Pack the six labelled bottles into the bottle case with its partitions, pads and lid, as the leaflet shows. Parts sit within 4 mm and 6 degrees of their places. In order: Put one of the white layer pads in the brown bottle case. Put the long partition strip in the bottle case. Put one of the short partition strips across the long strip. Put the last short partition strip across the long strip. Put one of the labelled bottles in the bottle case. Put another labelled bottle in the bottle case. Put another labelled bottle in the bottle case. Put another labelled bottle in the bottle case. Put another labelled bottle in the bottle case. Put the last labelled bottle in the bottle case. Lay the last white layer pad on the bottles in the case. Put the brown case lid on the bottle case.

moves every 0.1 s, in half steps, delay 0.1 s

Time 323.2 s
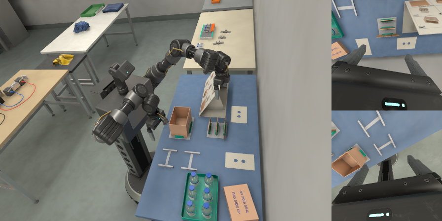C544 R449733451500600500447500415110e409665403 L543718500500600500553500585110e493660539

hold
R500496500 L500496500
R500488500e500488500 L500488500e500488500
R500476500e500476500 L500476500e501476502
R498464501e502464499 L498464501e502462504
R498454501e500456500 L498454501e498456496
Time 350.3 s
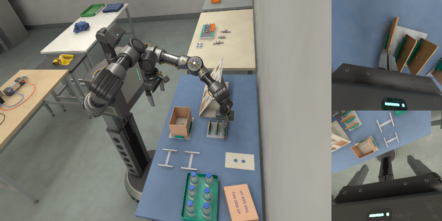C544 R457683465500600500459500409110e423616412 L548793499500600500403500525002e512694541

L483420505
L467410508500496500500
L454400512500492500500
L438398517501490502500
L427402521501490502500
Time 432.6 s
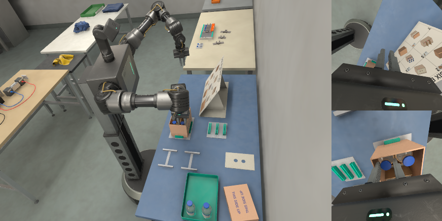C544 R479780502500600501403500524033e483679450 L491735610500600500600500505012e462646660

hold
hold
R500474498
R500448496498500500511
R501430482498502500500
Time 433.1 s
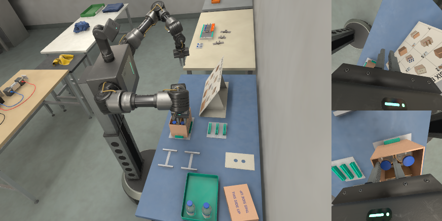C544 R479779502500600501403500524033e483678450 L491735610500600500600500505012e462646660

R499434464498504502500
R501452428500512502500
R500472400500518500500
R501490378500522500500e459484382
R501498372500522500500e451490382
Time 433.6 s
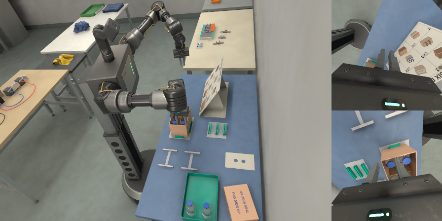C544 R479765491500600500405500531044e480668437 L491735611500600500600500505012e462646660

R503500374500520500500e443494384
R503498376500520500500e437496385
R503500376500520500500
R503500374500522500500
R501502374498522502500
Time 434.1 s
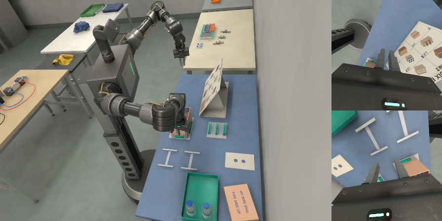C544 R480765459500600501412500548044e462667405 L491735610500600500600500505012e462646660

R501500372498522500500
R501500374498522500500
R501498374500522500500e415500430
R501498378500520500500e420500443
R501498374500520500500e422502449
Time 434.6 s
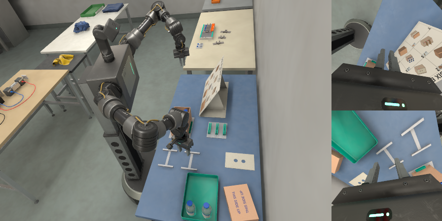C544 R480765432500600500421500562044e446667390 L491735610500600500600500505012e462647660

R501498374498522500500e432506457
R501498372498522500500e437506463
R501502374498522500500e447508472
R499502374500520500500e451508476
R501500374500522500500
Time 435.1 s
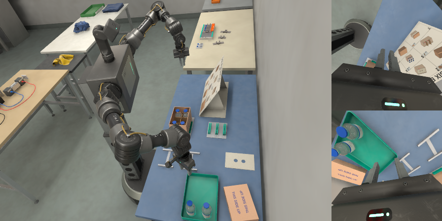C544 R480765399500600500434500575044e428669379 L491735610500600500600500505012e462647660

R503496376498522500500
R503500380498520500500
R504502392498518500500e494518496
R503518424498512500500e504520500
R502534456498508500500
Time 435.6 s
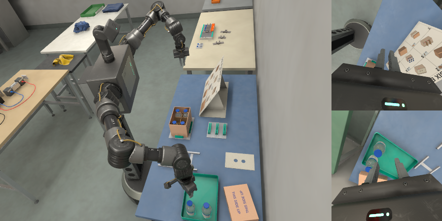C544 R480765373500600501446499584044e424671377 L491735610500600500600500505012e462647660

R501538484
R500530496
R500516502
hold
hold
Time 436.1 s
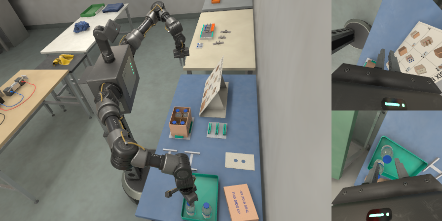C544 R480772368500600500449500586044e426675378 L491735610500600500600500505012e461647660

R500500500
hold
R502508500
R504522502
R504534502e508526502 Le502500500
R502538502
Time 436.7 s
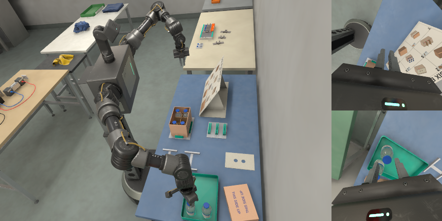C544 R480774368500600500449500586044e427677378 L491735610500600500600500505012e462647660

R500534500
R500526500
R500514500
R498506500
hold
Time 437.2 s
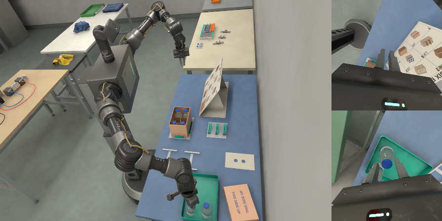C544 R481781368500600500449500586044e429680379 L491735610500600500600500505012e462647660

hold
hold
R500500500502500500460
R500500500502500500460
R500500500500500500460
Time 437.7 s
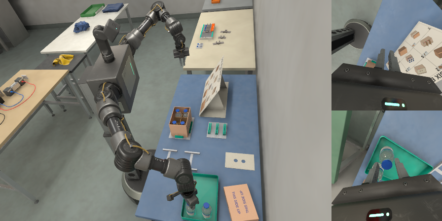C544 R480781368500600500449500586041e428680379 L491735610500600500600500505012e462647660

R500498500500500500466
hold
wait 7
R500498502
hold
hold
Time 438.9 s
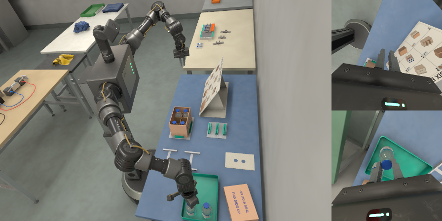C544 R480781368500600501449499586027e429681379 L491735610500600500600500505012e462647660

R500472502
R500448504
R500428512
R497426526
R494436554
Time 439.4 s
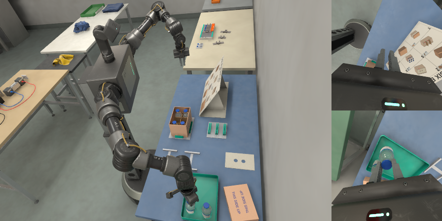C544 R481772369500600500449500586027e425676377 L491735610500600500600500505012e462647660

R491450582
R490466606500500500500
R489474616e502486502
R489478622e516486507
R489478624e527484513
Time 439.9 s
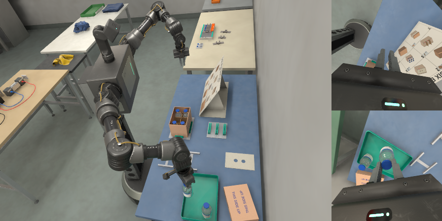C544 R479763388500600500449500586027e423673377 L491735610500600500600500505012e462647660

R491478626e539484518
R491480624e551474526
R491478624e559468532
R489482622e564472539
R489480622e570478545
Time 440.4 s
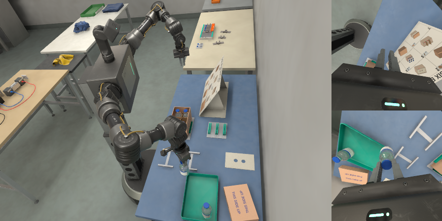C544 R477757419500600500449500586027e435667383 L491735610500600500600500505012e462647660

R489480622e576478553
R489480624e581466565
R489480624e585456578
R489478622e583458585
R489478624e582466593
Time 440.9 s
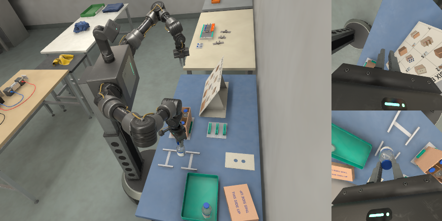C544 R475753444500600500449500586027e450661394 L491735610500600500600500505012e462647660

R487480624500498500500e578474601
R489478622e574474609
R489480624e567476615
R491480622e557476616
R489482620e549480618
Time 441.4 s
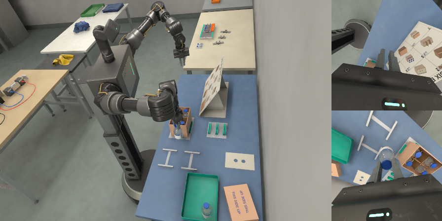C544 R472748473500600500449500586027e469654419 L491735610500600500600500505012e462647660

R491478620e539478618
R489478620e533480619
R489478622e525482621
R489478618e515484617
R489484612e509488610
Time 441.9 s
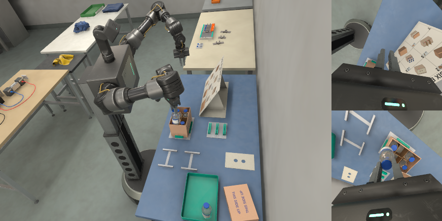C544 R470744504500600500449500586027e479648453 L491735610500600500600500505012e462647660

R490498586e507500584
R494512556e506512556
R497524524e507520526
R500524506e506518510
Re504510502
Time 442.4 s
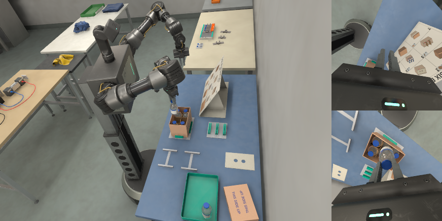C544 R469745520500600500449500586027e480650466 L491735611500600500600500505012e462647660

R498506498
hold
hold
hold
R504502498498500504500
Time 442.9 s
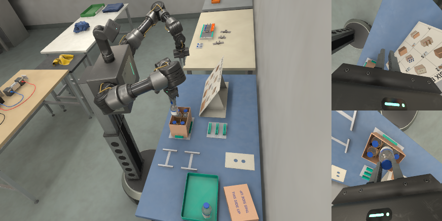C544 R468747520500600500449500586027e481651466 L491735610500600500600500505012e462647660

R508508498496500508500
R510514502494500508500
R508520504492500508500
R504528508492500506500
R500536508492500504500
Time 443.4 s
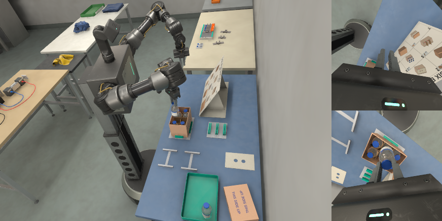C544 R470749520495600496448501586027e482653468 L491735610500600500600500505012e462647660

R496544508492500502500
R494544506492500500500
R494538506
R496528504
R498518502500500502500
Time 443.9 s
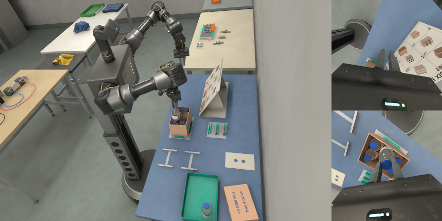C544 R470759522494599490448506586027e483661476 L491735610500600500600500505012e462647660

R498512500
R498506504
R500504508
R498506506502500502500
R496510500506500500500
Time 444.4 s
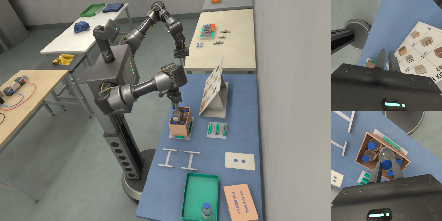C544 R470762523494599489448506585027e483663478 L491735610500600500600500505012e462647660

R494516492510500496500
R495518486514500493500
R495516484514500493500
R495514486512500493500
R496508492
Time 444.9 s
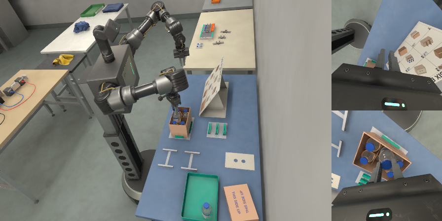C544 R469766521499600498448501586027e484667470 L491735610500600500600500505012e462647660

hold
hold
hold
hold
hold
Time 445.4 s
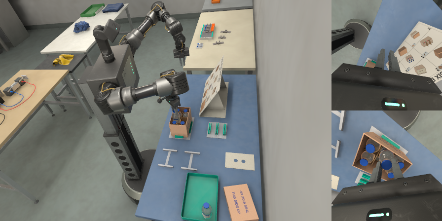C544 R469767520500600500448500586027e484668469 L491735611500600500600500505012e462647660

hold
R500500498
hold
hold
hold
R498520498
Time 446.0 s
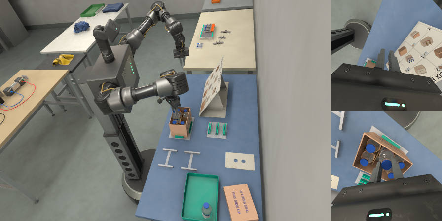C544 R469767520500600500448500586027e484668469 L491735610500600500600500505012e462647660

R498540498e502530506
R498556498e502542510
R500552500
R500542500
R500528500
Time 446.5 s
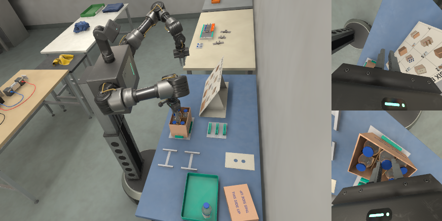C544 R469777520500600500448500586027e485677470 L491735610500600500600500505012e461647660

hold
R498504500502500498515
R498504500500500500506
R500504500500500500500
hold
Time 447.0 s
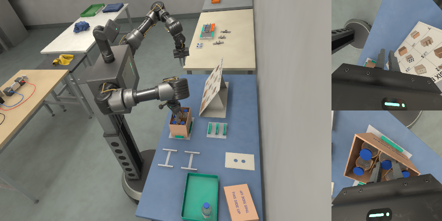C544 R468780519500600500448500586033e485678471 L491735610500600500600500505012e462647660

hold
hold
R500472500
R500446498500500500511
R505428486
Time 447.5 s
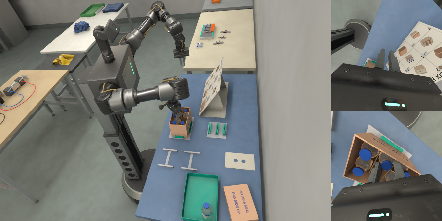C544 R469779519500600500448500586033e485677470 L491735610500600500600500505012e462647660

R505432466
R513450430
R520470401e492466396
R525488379e485478377
R527496377e477486375
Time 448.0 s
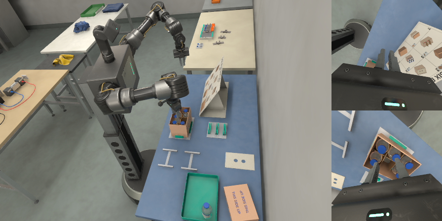C544 R472765506500600500448500586044e483665452 L491735611500600500600500505012e462647660

R525502375e469494373
R527500377e461494372
R523500377e455496380
R523500375e447496382
R525498375
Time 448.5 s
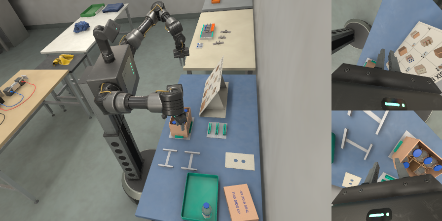C544 R477765477500600500448500586044e473663422 L491735610500600500600500505012e462647660

R525500375
R527500375
R523502375
R525500375e427518417
R525500377500502500500
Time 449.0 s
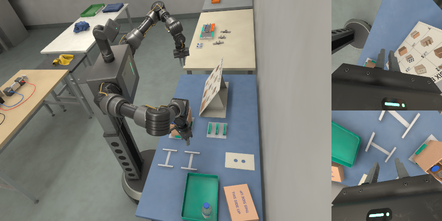C544 R483765450500600500448500586044e460664403 L491735610500600500600500505012e462647660

R525500379
R527500379
R527500377
R527500375498500500500
R527498373
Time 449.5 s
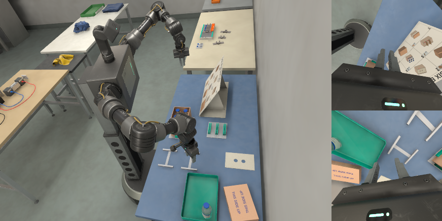C544 R488765421500600501449499586044e445667389 L491735610500600500600500505012e462647660

R527498375e475514481
R527500375
R527502375
R527502375
R527500377e518518511
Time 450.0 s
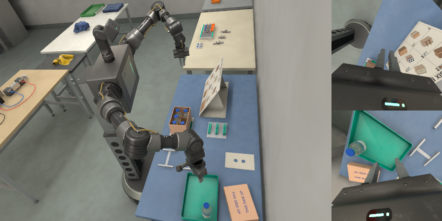C544 R495765388500600501449499586044e440670385 L491735610500600500600500505012e462647660

R527500383
R523504391
R517518423
R510534456e529540521
R505538484e515538515
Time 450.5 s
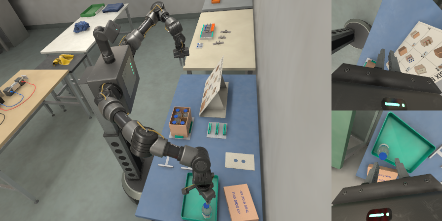C544 R500767365500600501449499586044e448677391 L491735610500600500600500505012e461647660

R500530496
R500516500
hold
hold
R500500500
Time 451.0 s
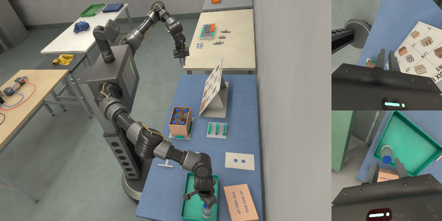C544 R500772363500600500449500586044e449680391 L491735610500600500600500505012e462647660

hold
R500508500
R502522500
R502532502
R502536500
R502532500
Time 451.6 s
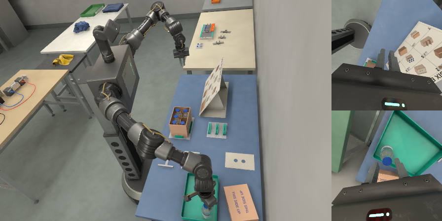C544 R500776364500600500449500586044e450683392 L491735610500600500600500505012e462647660

R500524500
R498514502
R500506500
R500502500
hold
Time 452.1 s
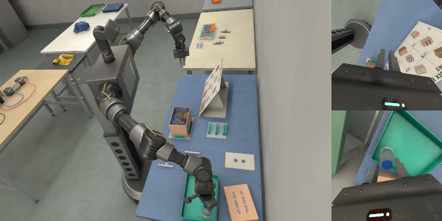C544 R500781363500600500449500586044e451686394 L491735610500600500600500505012e462647660

hold
hold
R500498500500500500460
R500498500500500500460
R500500500500500500460
R500500500500500500472
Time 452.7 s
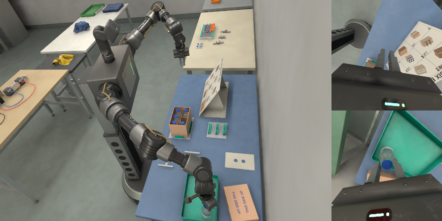C544 R500781364500600500449500586028e451686393 L491735610500600500600500505012e462647660

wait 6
R500500502
hold
hold
hold
R500476502
R500450504
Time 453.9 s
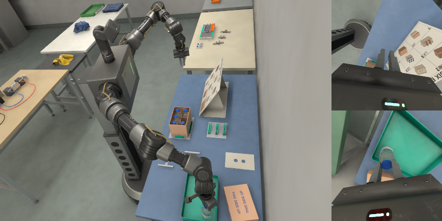C544 R500781364500600500449500586027e451686393 L491735610500600500600500505012e462647660

R500428512
R495426528500496500500
R492436558500484500500
R487450584500474500500
R486464607500466500500
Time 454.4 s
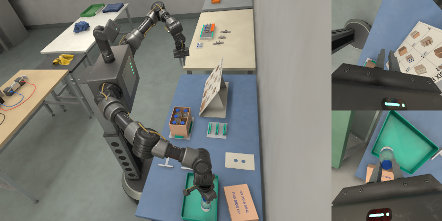C544 R500766371500600500444500583027e444674388 L491735610500600500600500505012e462647660

R485472615502464500500
R485478623502462500500
R483478621502464500500
R485480623502464502500
R487478624502464502500
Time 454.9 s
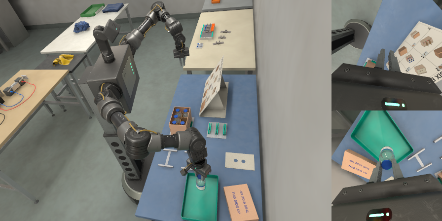C544 R496760398501600499423501563027e441669386 L491735610500600500600500505012e462647660

R485480623500464502500e531480523
R485480625500464500500e535478527
R485480625502464500500e544468540
R487480626502464500500e550464548
R485480625502464500500e554466554
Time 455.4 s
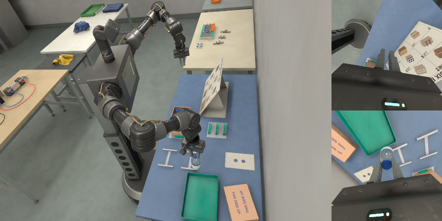C544 R494756424500600500409501541027e447665391 L491735610500600500600500505012e462647660

R483482623500464500500e556476558
R483482621500464502500e557480564
R485482621500464502500e559482573
R485478621502464500500e557480578
R483478621502464500500e555480582
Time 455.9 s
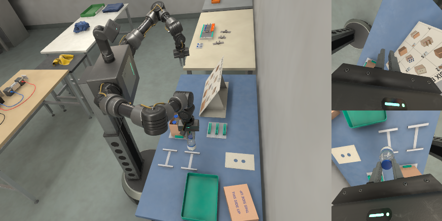C544 R490751455500600500400500509027e463658409 L491735610500600500600500505012e462647660

R483478621500464500500e552478590
R483480621500462500500e552482598
R485480623500464500500e546482604
R485478625502464500500e542480608
R485482625500464500500e535482614
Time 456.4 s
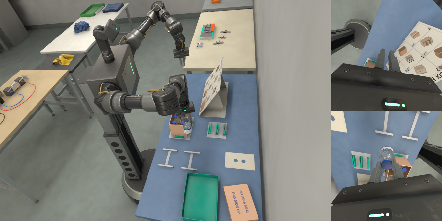C544 R487747484500600500402500480027e475654432 L491735610500600500600500505012e462647660

R485478623500464500500e527480613
R485480619500464500500e521484613
R485480611502466500500e514486603
R488496586502474500500e511496581
R490514554500484500500
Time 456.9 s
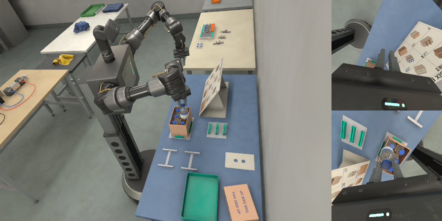C544 R484742512500600500412500453027e480650457 L491735611500600500600500505012e462647660

R495524524500492500500
R498524506
hold
hold
hold
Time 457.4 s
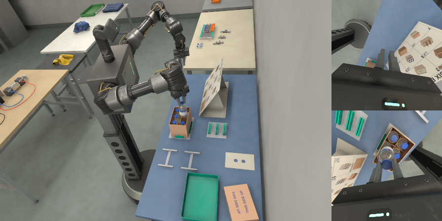C544 R483747517500600500414500448027e482653461 L491735610500600500600500505012e462647660

hold
hold
R496502498502500496500
R494506498506500494500
R492510496508500490500
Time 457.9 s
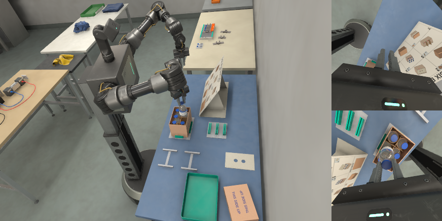C544 R483747517501600500414501448027e481653461 L491735610500600500600500505012e462647660

R492514496510502490500
R494524494510500492500
R496536492510500496500
R502544490508500498500
R506548488508500498500
